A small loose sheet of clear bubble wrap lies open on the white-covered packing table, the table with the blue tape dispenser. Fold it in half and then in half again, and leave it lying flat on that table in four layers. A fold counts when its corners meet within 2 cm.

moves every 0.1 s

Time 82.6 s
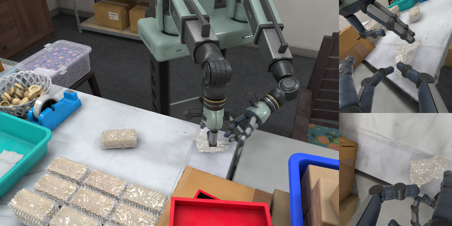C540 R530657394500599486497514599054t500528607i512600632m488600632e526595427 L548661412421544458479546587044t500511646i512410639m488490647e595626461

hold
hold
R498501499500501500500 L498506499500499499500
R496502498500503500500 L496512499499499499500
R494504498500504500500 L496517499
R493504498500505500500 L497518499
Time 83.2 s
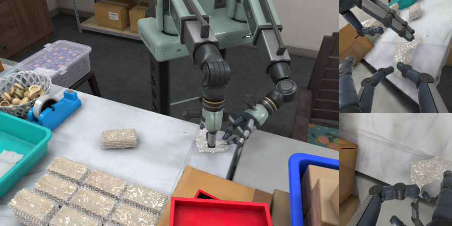C540 R529657393500599486499514599054t500528607i512600632m488600632e525596427 L547664412421544457479546586044t500511646i512410639m488490647e593629461

R493506498500505500500 L499517499
R494507498501504500500 L500516500
R496512499 L500512500
R497515499
R498519499500501500500
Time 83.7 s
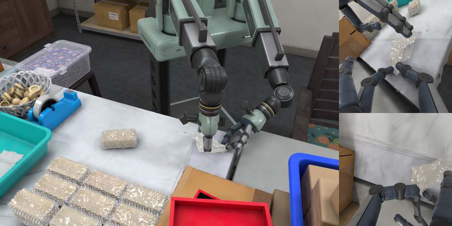C540 R527661393499599486503514599054t500528607i512600632m488600632e523599426 L546669412421544457479547586042t500509645i512410639m488489647e593633461

R499519499
R499518500
R499514499
R497511499
R495508499
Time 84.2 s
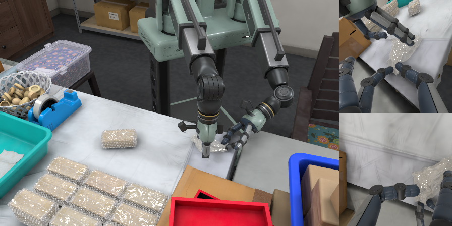C540 R526668393499599487504513599055t500528607i512600631m488600632e523605425 L546669412421544457479547586041t500508644i512410639m488489647e593633461

hold
hold
R499502499
hold
hold
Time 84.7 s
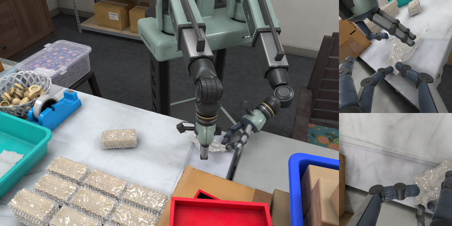C540 R525669393499599488505512599056t500528607i512602630m488600631e522605425 L546669412421544457479547586041t500508644i512410639m488489647e593634461

R497496499498502497500
R494492499498504495500
R490491499498505493500
R488494498498505492500
R488498498498504493500
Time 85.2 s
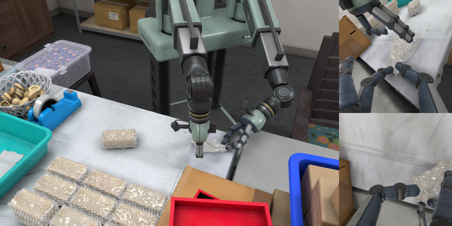C540 R522667392506599486511513598055t500528607i512600631m488600631e517604426 L546669412421544457479547586041t500508644i512410639m488489647e593633461

R490503498499503494500
R493508499
R496511499500501498500
R498513499
R499513499
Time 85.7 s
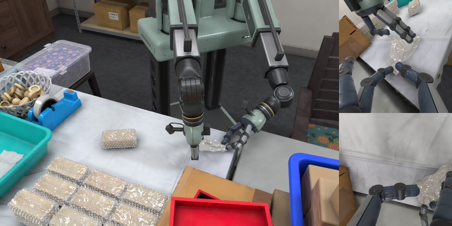C540 R520669392510599486515512598057t500528607i512603628m488601631e512606425 L546669412421544457479547586041t500508644i512410639m488489647e593633461

R500511500
R500510500
hold
hold
hold
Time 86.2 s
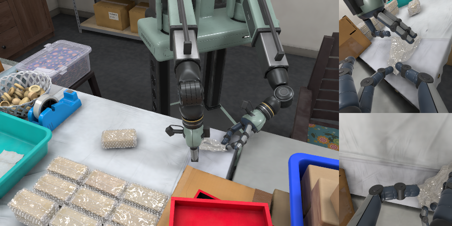C540 R520670392511599489515510598059t500528607i512605626m488603629e512607424 L546669412421544457479547586041t500508644i512410639m488489647e593634461

Rt500500499
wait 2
R500495500497499503500
R501486500499499505500
R501479500498499507500
R502476500498500507500
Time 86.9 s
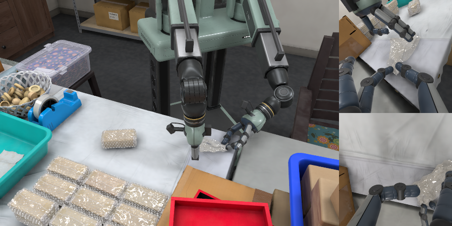C540 R520667392507599489514510599055t500528606i512601630m488600631e514604424 L546669412421544457479547586041t500508644i512410639m488489647e593633461

R502476500497500507500
R501478500498501507500
R496483504499511506500
R492489509500522504500
R488494513500532502500t500500501
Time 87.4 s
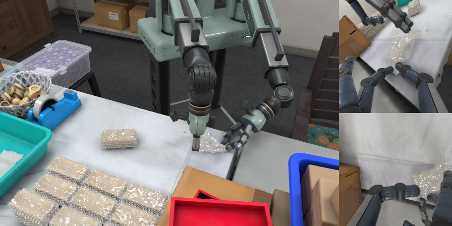C540 R519660393497599487522514597054t500528606i512600632m488600632e518598426 L546669412421544457479547586041t500508644i512410639m488489647e593633461

R486497515500536501500
R485498516500538500500
R484498516500539500500
R484498516500539500500
R484498517500540500500
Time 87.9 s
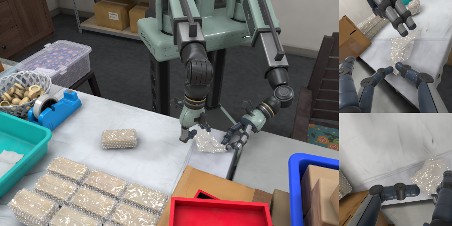C540 R513659400491599490567514573054t500528607i512600632m488600632e516597431 L546669412421544457479547586041t500508644i512410639m488489647e593633461

R484498517500540500500
R485498516500537500500
R490498511500527500500
hold
hold
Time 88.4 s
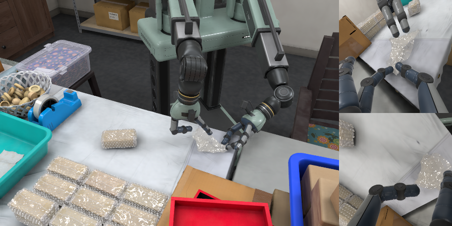C540 R507658406487599494592514537054t500528607i512600632m488600632e514596434 L546669412421544457479547586041t500508644i512410639m488489647e593633461

hold
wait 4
R500501499
hold
hold
hold
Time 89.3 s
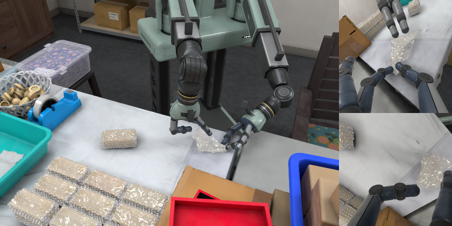C540 R507658406487599495593514535054t500528607i512600632m488600632e513597434 L546669412421544457479547586041t500508644i512410639m488489647e593633461

L501496499
L501488499
L501481499
L501476500
L501474501
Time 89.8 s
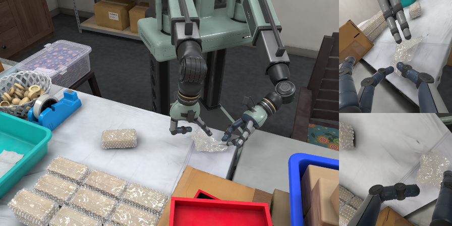C540 R507658405487599495593514535054t500528607i512600632m488600632e513597434 L546664411421544457479547586044t500511646i512410639m488490647e593629461

L501474502500499500500
L501479505501496499500
hold
hold
L500498501
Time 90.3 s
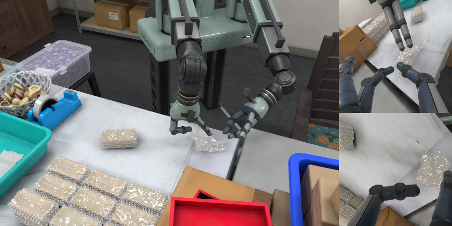C540 R507658405487599495593514535054t500528607i512600632m488600632e513597434 L547658412423545455476546586044t500511646i512410639m488490647e592623464

hold
hold
L500498504500497500500
L499497509501492499500
L498495515502486498500
L497495520503481497500
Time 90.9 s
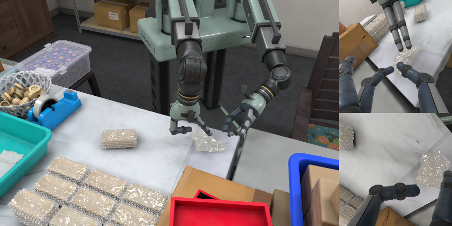C540 R507658405487599495593514535054t500528607i512600632m488600632e513597434 L546657415429547448469545584044t500511646i512410639m488490647e590621469

L496495523503478496500
L496495524503477495500
L496494524503477495500
L497495518502481496500
L498496511501488498500
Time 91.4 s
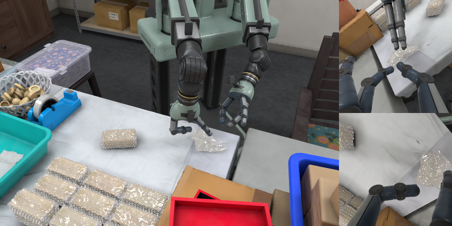C540 R507658406487599495593514535054t500528607i512600632m488600632e513597434 L545655424449553432448544573044t500511646i512410639m488490647e579616488

hold
hold
hold
hold
R495499505500504500500 L493501502503498498500
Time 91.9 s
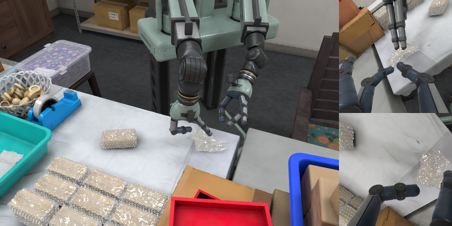C540 R507658406487599495593514535054t500528607i512600632m488600632e513597434 L545655424452554431446544572044t500511646i512410639m488490647e577615490

R490500510500508500500 L487502503506496495500
R485500514500511500500 L482503504508494493500
R484502515500511500500 L481503505509493493500
R487506512500508500500 L480503505509492493500
R491511507501505500500 L480504505510492492500
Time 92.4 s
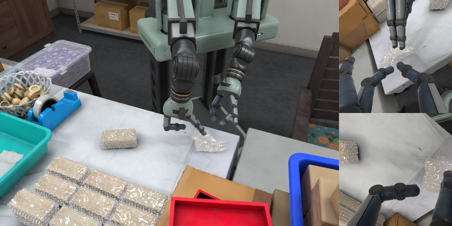C540 R502660410487599496596514523054t500528607i512600632m488600632e510597437 L538657426463565434444541572044t500511646i512410639m488490647e568612490

R494515503 L480504504510493492500
R496517500 L480504504510493492500
R497517500 L481504504510493492500
R498515499 L481503504509493493500
R498514499 L487502503506494495500
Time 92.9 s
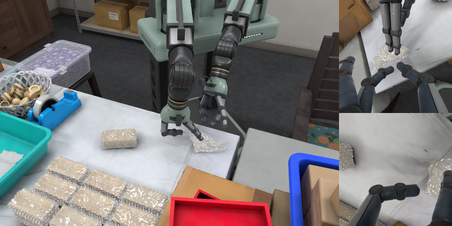C540 R500666411487599497597513522055t500528607i512600632m488600632e508602437 L530659428476577441441537572044t500511646i512410639m488490647e555608487

R499512499
R499508500
hold
hold
L500499500
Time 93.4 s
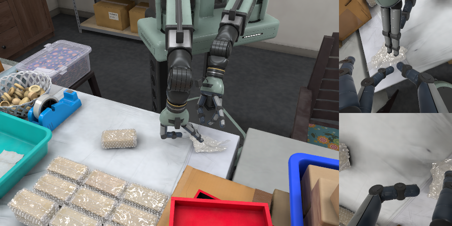C540 R500668411488599498597512522056t500528607i512601631m488602629e507605437 L529660428479578441440537571044t500511646i512410639m488490647e552608486

hold
hold
L496505497
L492511493501501500500
L490515491
L491515492
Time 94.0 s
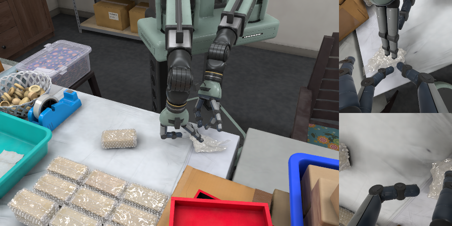C540 R500668411489599498597512522056t500528607i512601631m488602629e507605437 L527663426478579442441537572044t500511646i512410639m488490647e550610484

L494515494
L496514496
L497513497
L498512497
L499508498
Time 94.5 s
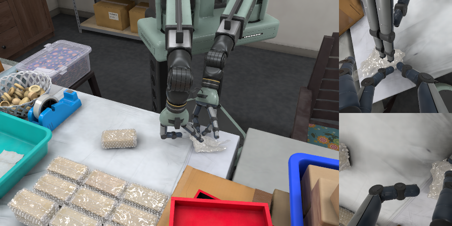C540 R500668411489599498597512522056t500528607i512601631m488602629e507605437 L525668425478579442441537572043t500510645i512410639m488490647e548614482

hold
hold
L501503499
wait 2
R500494500
R500487500
R500482500
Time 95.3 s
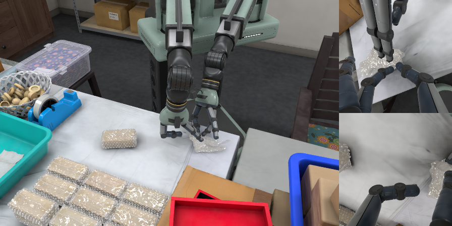C540 R499667411488599497597512522056t500528607i512600631m488602630e507604437 L525669425478579442441536572042t500509645i512410639m488490647e548615482

R499481499
R495483498
R490487498
R486493498
R484498498
